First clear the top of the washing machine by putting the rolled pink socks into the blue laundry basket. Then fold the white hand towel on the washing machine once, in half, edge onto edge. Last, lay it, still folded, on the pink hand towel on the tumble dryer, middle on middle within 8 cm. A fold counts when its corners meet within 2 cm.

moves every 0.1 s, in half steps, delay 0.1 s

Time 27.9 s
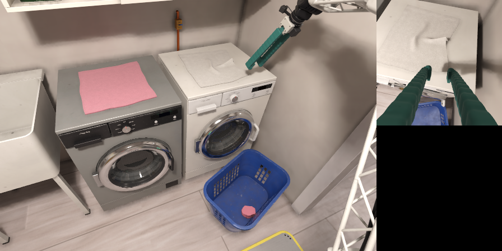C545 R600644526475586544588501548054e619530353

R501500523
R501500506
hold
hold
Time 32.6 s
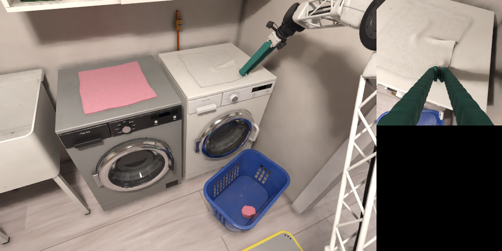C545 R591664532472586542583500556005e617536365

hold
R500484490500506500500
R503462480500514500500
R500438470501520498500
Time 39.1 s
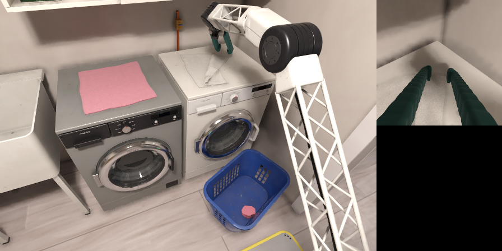C545 R568656588533568565589500455054e573570397

R510536520
R504520508
hold
R500500500
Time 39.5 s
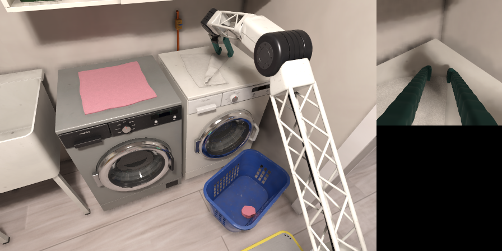C545 R569661590534567566589500454054e573572400

hold
hold
R500502500
R500506500
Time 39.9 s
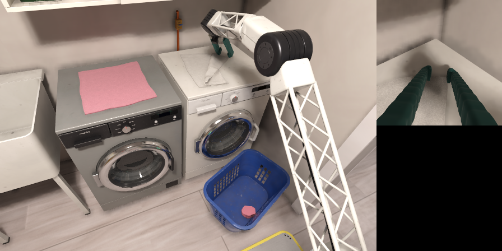C545 R569661590534567566589500454054e573572400

R500510500
R500510500
R500510500
R498508499
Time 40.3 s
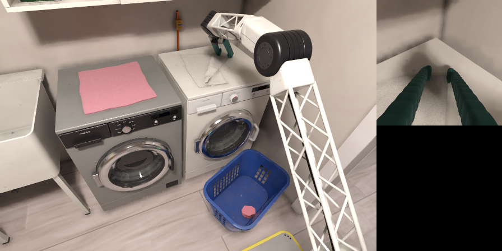C545 R569663590534567566589500454054e573573400

R498508499
R500500500
hold
hold
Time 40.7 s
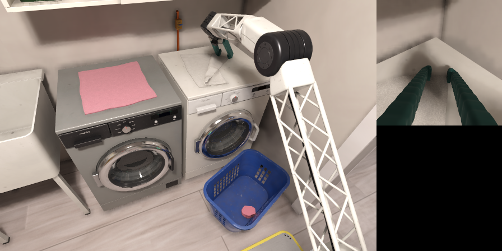C545 R569663590534567566589500454054e573572400

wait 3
R500502500500500500488
R500504500500500500490
R496504502501500498490
R489504504
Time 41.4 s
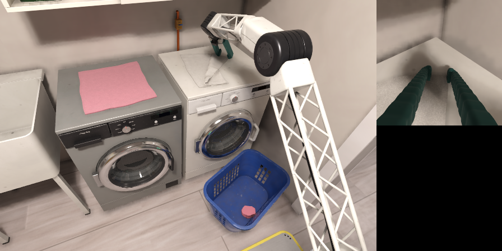C545 R569663590534567566589500454052e573572400

R487504508500500500490
R487504508500500500490
R487504508500500500490
R487504508500500500490
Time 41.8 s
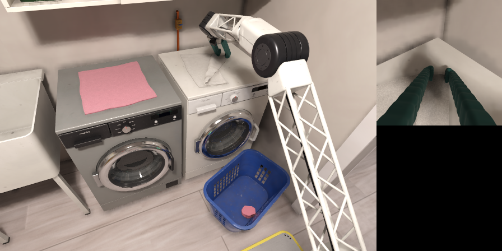C545 R566663592533567566589501454034e571574401

R487504508498500499490
R488504506500500497490
R494504505501500498490
R498504503500500500490
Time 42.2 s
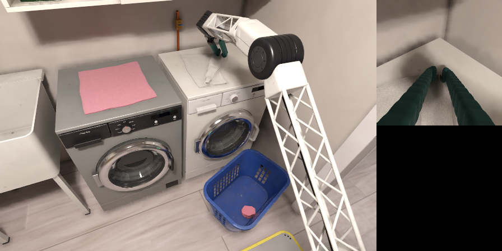C545 R564663593534567566589500454015e570577402

R502504501500500500493
R502504501500500500495
R503504500
hold
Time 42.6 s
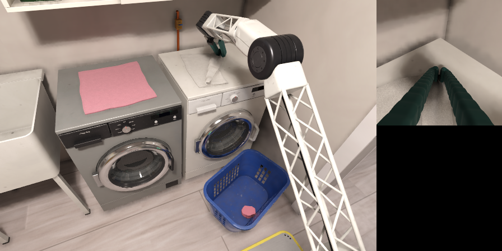C545 R564663593534567566589501454004e570577402

hold
hold
R494484501502496497490
R486460502505492496500
R473438503510488497500
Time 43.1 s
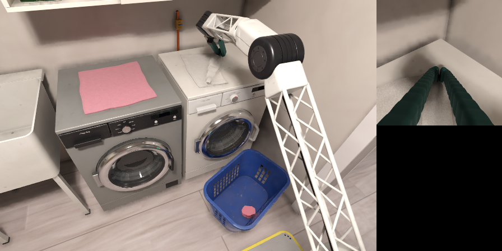C545 R562658593532565569591500458003e570575401

R462430504511484496500
R445436507512478497500
R436450510511472498500
R426460513511468498500
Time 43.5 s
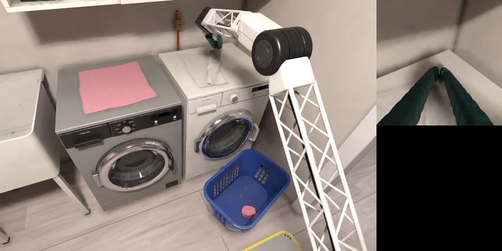C545 R552647595524559577595500470003e570567394

R420468511511466498500
R418478510510468500500
R421486509509468502500
R427498508506468502500
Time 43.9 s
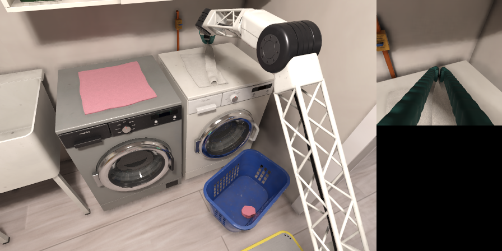C545 R533642597506552585600500493003e571562389

R429504505504468501500
R433514503503468502500
R438518504503470502500
R443520503502474501500
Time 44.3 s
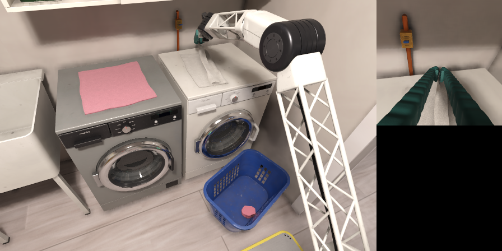C545 R521644598491550586599500511003e573562389

R446526502499480502500
R448530504496484502500
R450536503494484501500
R459538502
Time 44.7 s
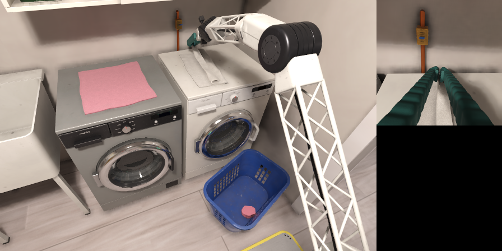C545 R510650599481552583597500523003e572566393

R470536500500492500500
R477534498500496500500
R482532497500498500531
R487520498
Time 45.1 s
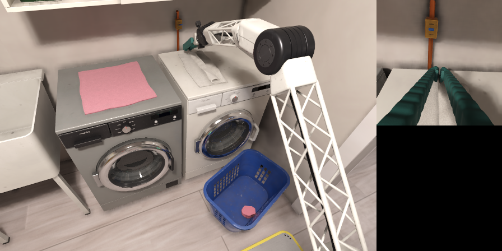C545 R505657599478553582597500526003e570568395

hold
R500500500
hold
hold
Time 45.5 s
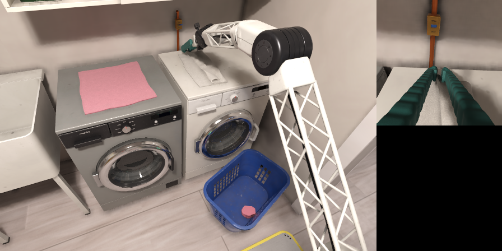C545 R504658599478553582597500526022e570569395

hold
hold
hold
hold
R502474494
